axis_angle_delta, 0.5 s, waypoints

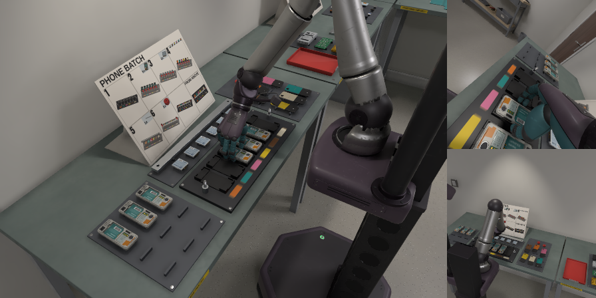R 384 121 19, -3 -2 -100, 0 100 -2, 48, tips 15 15 124, 24 78 125, 6 78 125, -10 40 66, -21 39 59. Camera 5 819 737, 39 -64 -67, -85 -52 0

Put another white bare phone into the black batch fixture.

position: 0.5 2.1 4.9; gripper: 4.8; thumb: -0.1 0.0 0.0; index: 0.0 0.0 0.0; middle: 0.0 0.0 0.0; ring: 0.0 0.0 0.0; little: 0.0 0.0 0.0
